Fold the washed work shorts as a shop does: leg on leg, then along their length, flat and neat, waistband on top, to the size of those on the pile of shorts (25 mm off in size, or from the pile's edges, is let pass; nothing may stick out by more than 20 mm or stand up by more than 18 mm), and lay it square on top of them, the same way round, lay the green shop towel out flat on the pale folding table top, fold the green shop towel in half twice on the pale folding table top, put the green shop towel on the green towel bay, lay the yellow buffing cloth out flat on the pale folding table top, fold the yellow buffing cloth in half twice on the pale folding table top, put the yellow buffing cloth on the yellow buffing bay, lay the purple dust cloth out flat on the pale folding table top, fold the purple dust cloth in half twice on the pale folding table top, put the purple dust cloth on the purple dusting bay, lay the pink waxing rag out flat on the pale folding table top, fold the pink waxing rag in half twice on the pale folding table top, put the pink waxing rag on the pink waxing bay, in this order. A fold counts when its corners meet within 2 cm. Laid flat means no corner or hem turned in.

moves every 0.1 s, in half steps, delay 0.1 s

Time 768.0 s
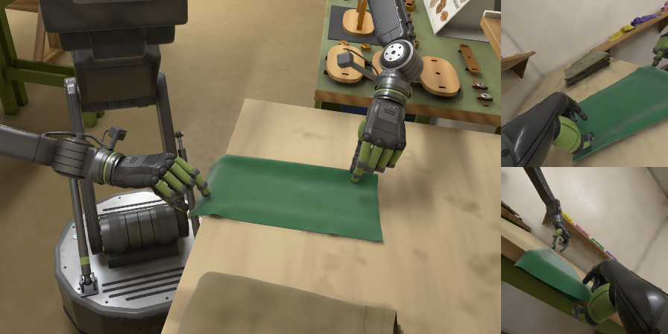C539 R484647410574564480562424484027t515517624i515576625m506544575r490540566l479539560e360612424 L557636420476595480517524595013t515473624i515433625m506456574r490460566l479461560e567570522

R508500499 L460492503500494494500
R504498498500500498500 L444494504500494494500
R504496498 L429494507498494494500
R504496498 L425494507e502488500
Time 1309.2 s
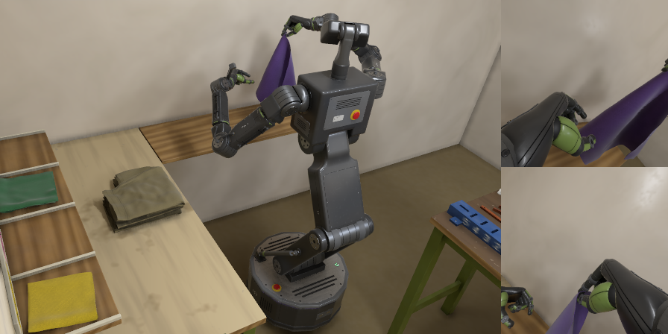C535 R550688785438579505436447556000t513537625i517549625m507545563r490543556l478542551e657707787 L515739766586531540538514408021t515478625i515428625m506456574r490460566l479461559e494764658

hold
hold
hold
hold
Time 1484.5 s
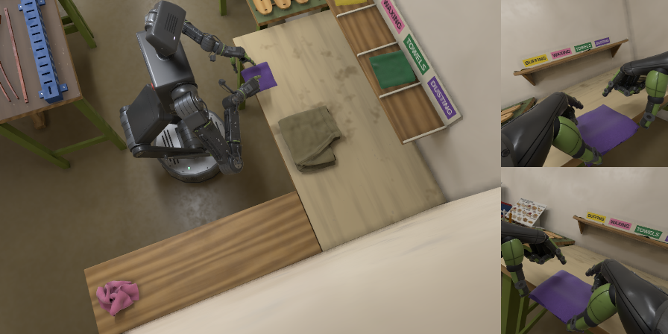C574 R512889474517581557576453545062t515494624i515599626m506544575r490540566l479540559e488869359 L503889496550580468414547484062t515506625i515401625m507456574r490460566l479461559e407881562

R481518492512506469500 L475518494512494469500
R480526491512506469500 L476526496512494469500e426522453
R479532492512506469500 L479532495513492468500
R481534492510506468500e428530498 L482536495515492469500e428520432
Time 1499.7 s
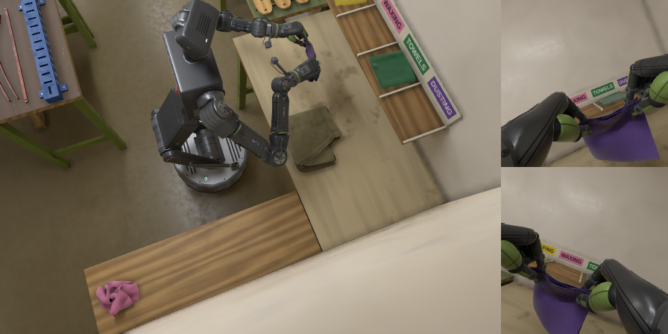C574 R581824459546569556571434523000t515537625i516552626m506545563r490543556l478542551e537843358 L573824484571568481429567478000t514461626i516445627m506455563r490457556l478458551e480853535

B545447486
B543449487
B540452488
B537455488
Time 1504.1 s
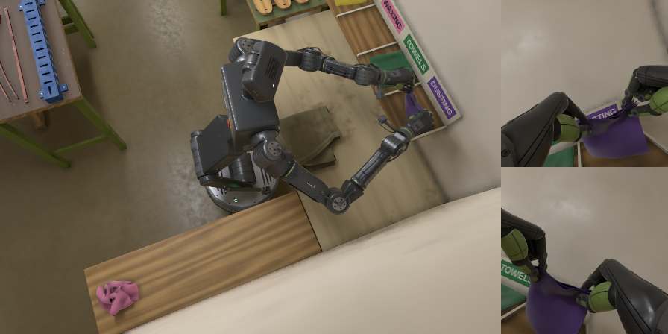C574 R680804396552559562560423523000t515537625i516552626m506545563r490543556l478542551e590817310 L670803420567573484426561472000t514461626i516445627m506455563r490457556l478458551e573825467

R556500525502500497500 L554504531499500502500
R557502523 L553508530e511462498
R548498519500502497500 L541504522497500500500e508462499
R537494516e518490551 L533500519
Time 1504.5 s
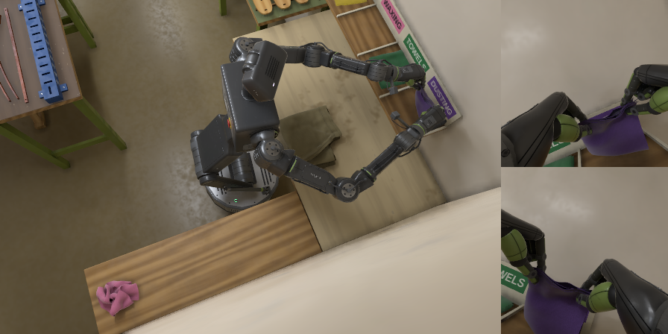C574 R694805402552558563559422523000t515537625i516552626m506545563r490543556l478542551e596808319 L682805425565574484425560472000t514461626i516445627m506455563r490457556l478458551e575816467

R530498516500502497500 L528498515e508466489
R526510516500500497500 L527502514500500500500e507464490
R522508513 L524500514
R510504510501500498500 L513496509e505476489
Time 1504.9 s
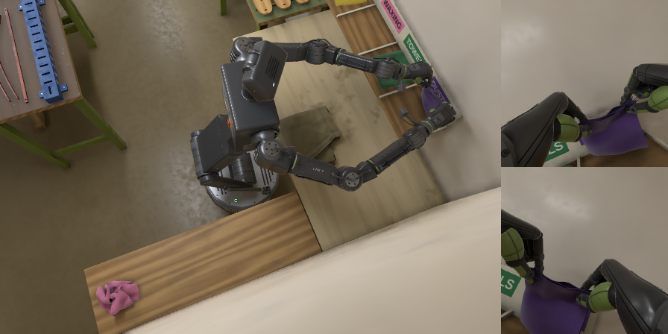C574 R702805405553557562558421522000t515537625i516552626m506545563r490543556l478542551e599810330 L690806428565574483425559471000t514461626i516445627m506455563r490457556l478458551e577809466

hold
R492496501 L495496504500500500500
hold
hold
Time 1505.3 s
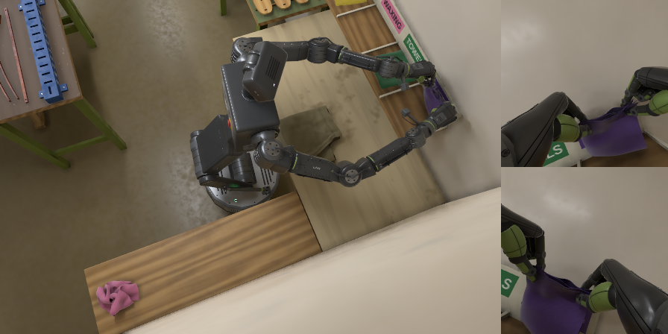C574 R704806406554556563557421522000t515537625i516552626m506545563r490543556l478542551e600813334 L692806429565574483425559471000t514461626i516445627m506455563r490457556l478458551e577806466

L496498502
hold
R492496504 L495498504
R489496505
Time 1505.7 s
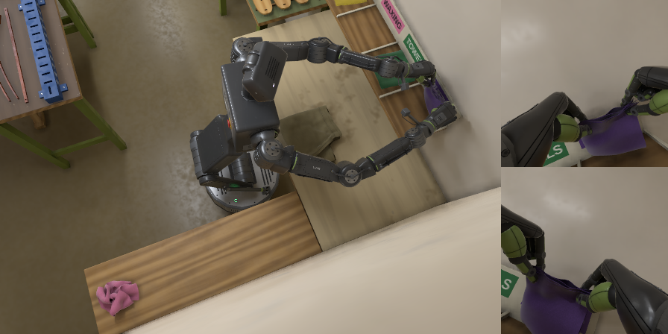C574 R704806406554556563557421522000t515537625i516552626m506545563r490543556l478542551e600813334 L692806429565574483425559471000t514461626i516445627m506455563r490457556l478458551e577806466

R490494503
L493496503
hold
L496498502
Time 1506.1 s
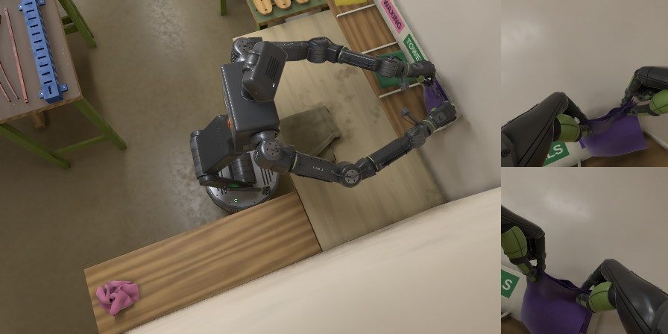C574 R704806406554556563557421522000t515537625i516552626m506545563r490543556l478542551e600812333 L692806429565574483425559471000t514461626i516445627m506455563r490457556l478458551e577806466

hold
hold
hold
hold
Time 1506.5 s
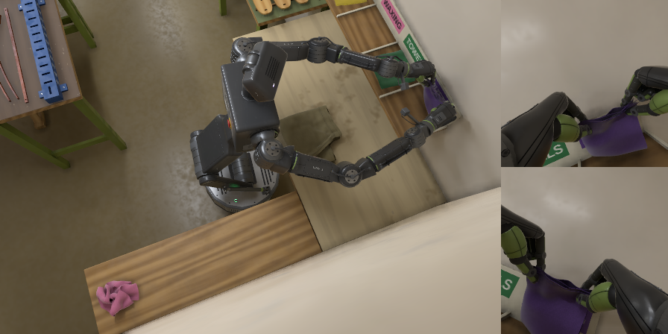C574 R704806406554556563557421522000t515537625i516552626m506545563r490543556l478542551e600812333 L692806429565574483425559471000t514461626i516445627m506455563r490457556l478458551e577806466

R499500504 L496502502
R503506507 L495510504e500498500
R505514506 L497518505
R504518505 L498522506e500500503
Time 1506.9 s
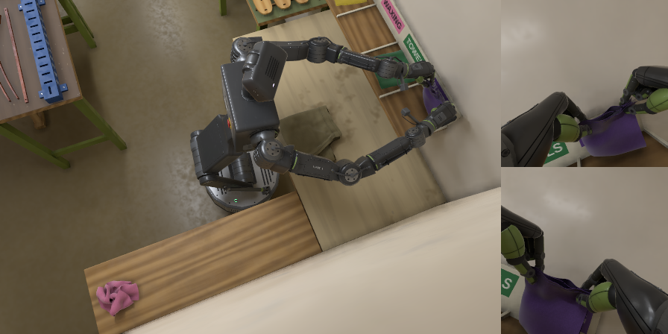C574 R705807407554556563557421522000t515537625i516552626m506545563r490543556l478542551e600813336 L692807429565574483425559471000t514461626i516445627m506455563r490457556l478458551e577807467

R499530502 L495530504
R494530498 L492530501501500496500
R488524496499502502500 L488530499503500492500
R484524499 L486532500504500491500
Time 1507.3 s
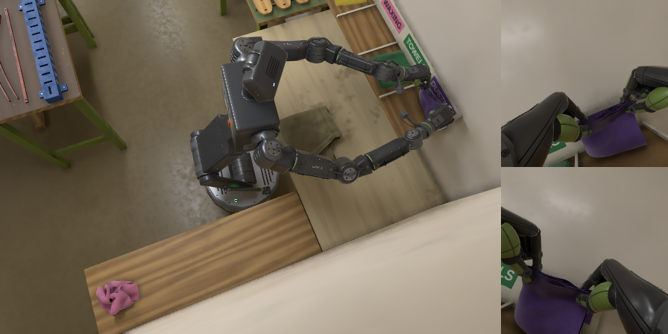C574 R706814407554557563558421522000t515537625i516552626m506545563r490543556l478542551e599818339 L692814429566573483426561472000t514461626i516445627m506455563r490457556l478458551e576809468

R477520494 L482526497504500488500
R470520491499500502500 L479522495504500488500
R468516490e493496458 L476518493502500490500
R467516491499500502500 L475518490503500492500
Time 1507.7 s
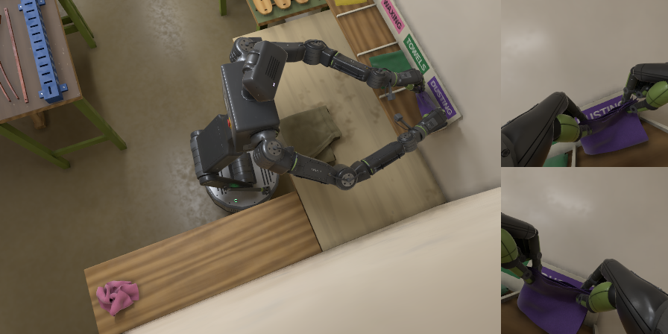C574 R702820405553558562559422522000t515537625i516552626m506545563r490543556l478542551e598820333 L689820428572568486431567474000t514461626i516445627m506455563r490457556l478458551e574817471

R465514490 L473520493503500492500
R464512492499498502500 L472518495503500492500
R463512494 L472518495503500492500
R465514495499500502500 L472514495503500492500
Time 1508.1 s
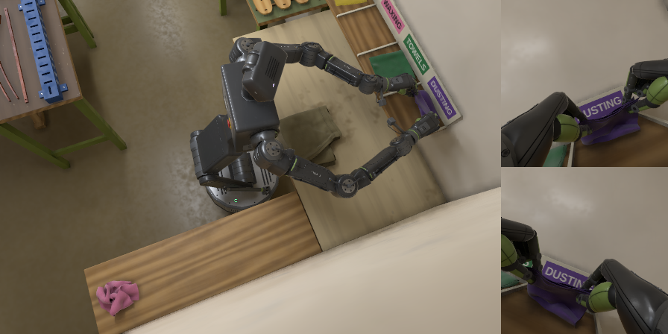C574 R696824402552559562559423523000t515537625i516552626m506545563r490543556l478542551e596816322 L684824426576564487435572475000t514461626i516445627m506455563r490457556l478458551e572824474

R464514492 L472514495503500492500
R467512491 L473516493502500494500e491516506
R467516491 L473518493501500496500
R469516493 L475516494501500496500
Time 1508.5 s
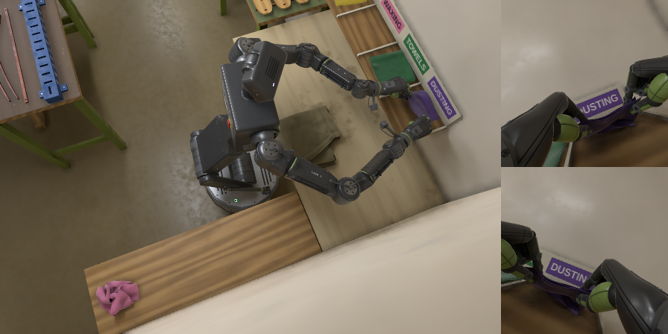C574 R690827400552559561560423523000t515537625i516552626m506545563r490543556l478542551e595807315 L679828425579560488439575477000t515461626i516445627m506455563r490457556l478458551e569830476

R470516494 L476518496
R473510496 L476512496
R476508496 L481510496
R482504497 L485506497
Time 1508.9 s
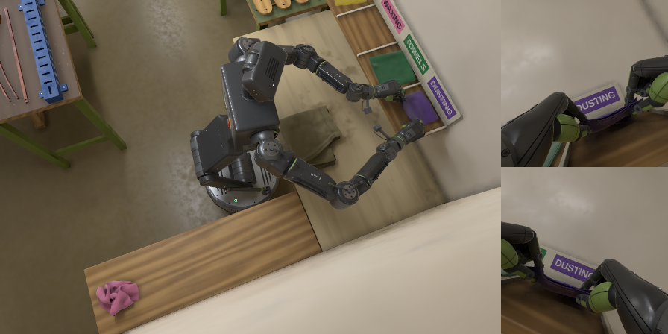C574 R684831398552559561560423523000t515537625i516552626m506545563r490543556l478542551e592807311 L674832423580559488440576477000t514461626i516445627m506455563r490457556l478458551e567834477

R488502499 L491502499
hold
hold
hold
hold
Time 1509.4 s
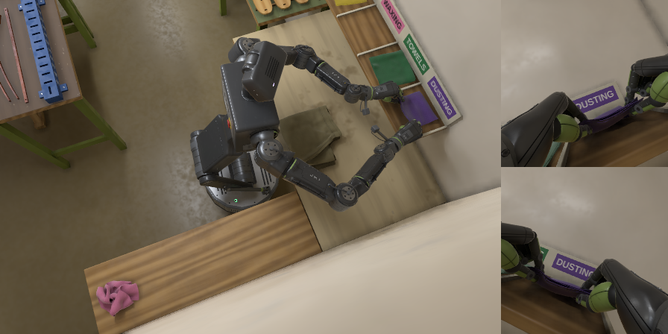C574 R683832398552559561560423523000t515537625i516552626m506545563r490543556l478542551e592807310 L673832423580559488440576477000t514461626i516445627m506455563r490457556l478458551e566835477

hold
hold
R497496500
hold
hold
R496496502
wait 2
R492498501 L497496500
R486498500 L496496499
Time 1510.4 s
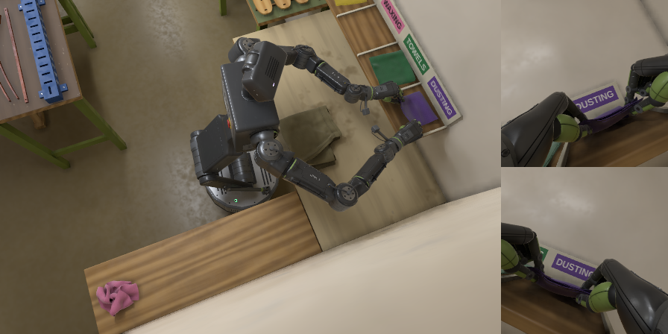C574 R683832398552559561560423523000t515537625i516552626m506545563r490543556l478542551e592807310 L673832423580559488440576477000t515461626i516445627m506455563r490457556l478458551e566835477

R481498496 L495496497501500498500
R478496497 L492496497
R478496497 L490498498
R481494499 L490498498
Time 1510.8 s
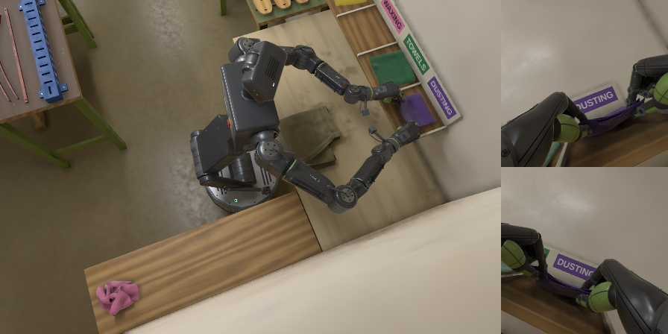C574 R680832396552559561560423523000t515537625i516552626m506545563r490543556l478542551e590806307 L672832422580559489440577477000t514461626i516445627m506455563r490457556l478458551e566835477

R486494500 L493498500
L494498501
hold
hold
hold
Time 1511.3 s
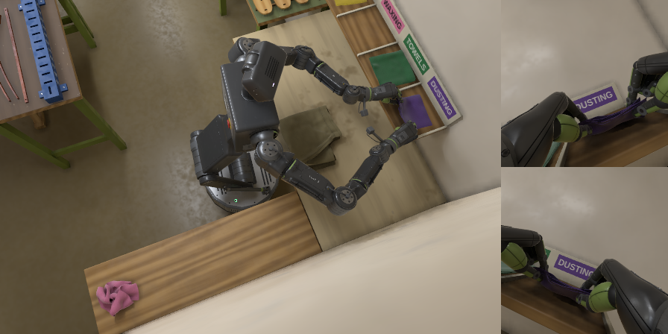C574 R678832396552559561560423523000t515537625i516552626m506545563r490543556l478542551e589804306 L671832421580559489440577477000t514461626i516445627m506455563r490457556l478458551e566836477

R498492503t501513496i502490496m500500501l500500501 L499492502t501485496i502514495m500500501r500500501l500500501
R502488504t500504498i500499499m500499505r500498503l501499503 L503486502t501496498i501504498m500501505r500501504
R507486505t500494499i499511500m500499509r500499505l501498507 L505484503t501508499i500493499m500502508r500502508l501502504
R507488505t500490499i499513499m500501507r500498506l500498505 L505486506t501512499i499490499m500501506r500501505l501503507
R502492504t500489499i499513499m500498505 Lt500513498i498488499
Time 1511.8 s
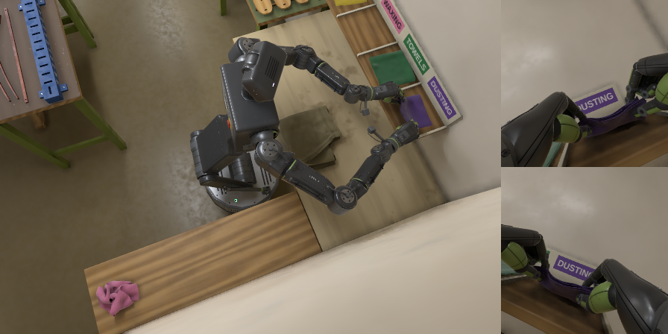C574 R679830396552559561560423523001t515535624i516557626m506544570r490541560l479540556e590804307 L673830422580559489440577477000t515463625i516442626m506457569r490459561l479460554e567834477

Rt500494500i499506500m500499504r500500502l500500502 L498494503t500507499i499493500m500500502r500500502
R496496502t500498500r500500502 Li500498500m500500502l500500502
Rr500500502 Lm500500502r500500502
Rt500501500i500499500r500500502l500500501 Li500501500m500500502r500500502
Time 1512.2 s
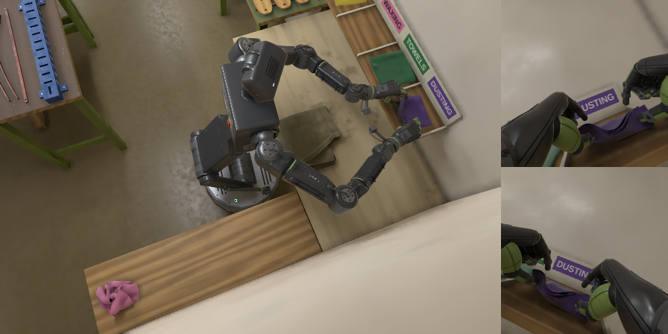C574 R680830396552559561560423523013t515527624i515567625m506543574r490541564l479540558e590804307 L673830422580559489440577477013t515473624i515433625m507457572r490459564l479461559e567834477

Rr500500502 Lt500499500
Lr500501501
R493498503 L494500501
R490500500l501500501 L491502499
R487500498 L490506498
R483502496e498494496 L487508498
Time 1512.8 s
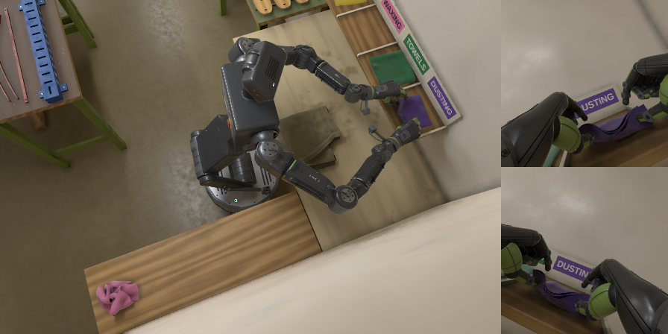C574 R679830396552559561560423523012t515528624i515566625m506543574r490541566l479539559e590804306 L672830422580559489440577477012t515472624i515434625m507457574r490460566l479461559e566835477

R481504496 L484510499
R478506497 L481508496
R479510495 L481508496
R479506495 L480506493
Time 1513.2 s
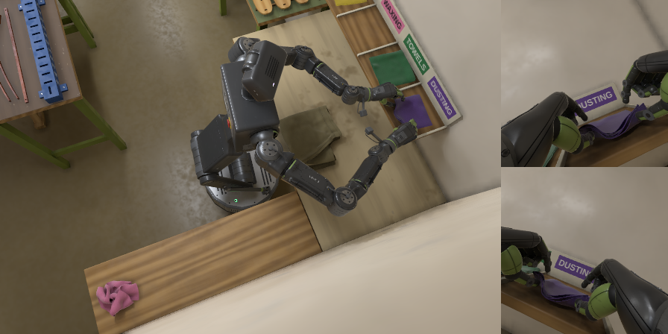C574 R675832395552559561560423523012t515528624i515566625m506543574r490541566l479539560e588803304 L669833421580559489440577477012t515472624i515434625m507457574r490460566l479461559e565837477

R479504495 L479506495e499504504
R478504497 L479504495
R478502497 L479502495
R478498497 L479502495
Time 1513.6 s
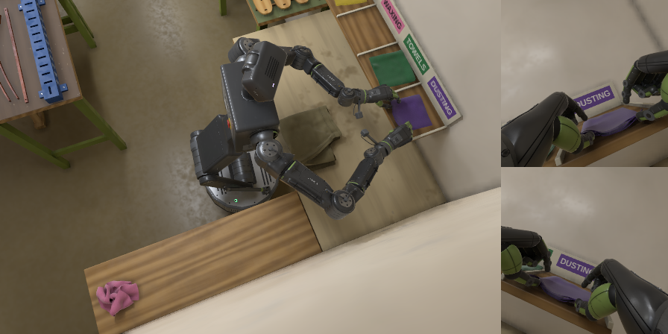C574 R671834394552559561560423523012t515528624i515566625m506543574r490541566l479539560e586803301 L665834419580559489440577477012t515472624i515434625m507457574r490460566l479461559e564839478

R479498495 L479502495
R480496493 L480500493
R479494495 L480498493
R481494496 L479494495
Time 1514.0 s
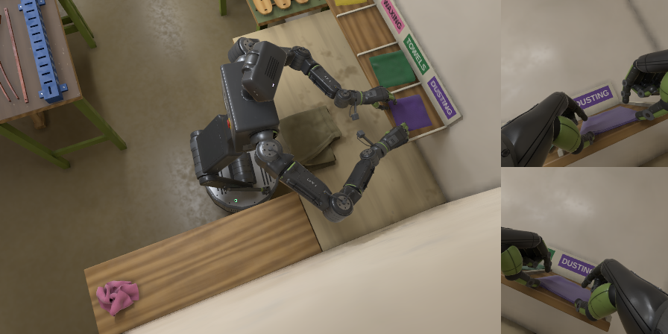C574 R668834392552559561560423523012t515528624i515566625m506543574r490541566l479539560e585803299 L662835418580559489440577477012t515472624i515434625m507457574r490460566l479461559e563840479

R481492496 L481492496
R483490496 L483490496
R485490497 L485490497
R488490499 L490492498
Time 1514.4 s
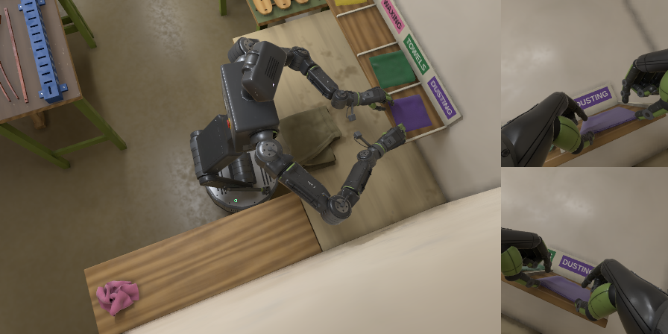C574 R664833391552559561560423523012t515528624i515566625m506543574r490541566l479539560e583801297 L658834416580559489440577477012t515472624i515434625m507457574r490460566l479461559e562841479

L493494500
hold
hold
hold
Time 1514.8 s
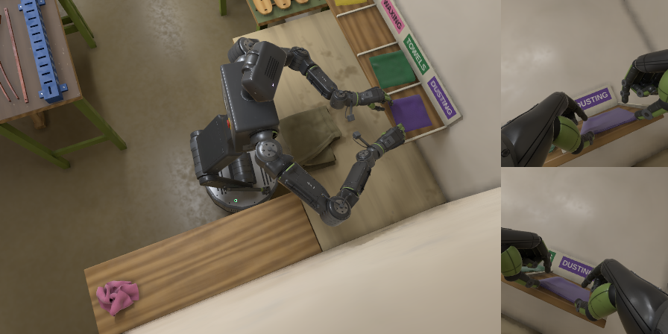C574 R663832390552559561560423523012t515528624i515566625m506543574r490541566l479539560e582801296 L657833416580559489440577477012t515472624i515434625m507457574r490460566l479461559e562841479

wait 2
Re505490503
hold
Re505480506
R496496502499498502500 L494496501
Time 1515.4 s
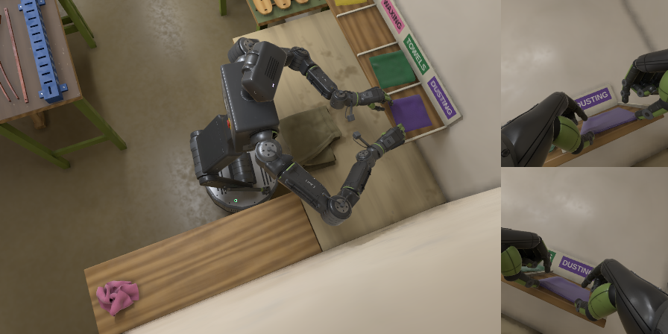C574 R663832390552559561560423523012t515528624i515566625m506543574r490541566l479539560e582799296 L657833416580559489440577477012t515472624i515434625m507457574r490460566l479461559e562841479

R494494501498494506500 L492496501499500502500
R489500502496488509500 L486496502499502504500
R485494504495484511500 L481490506
R480492508495480514500 L476486510501500506500
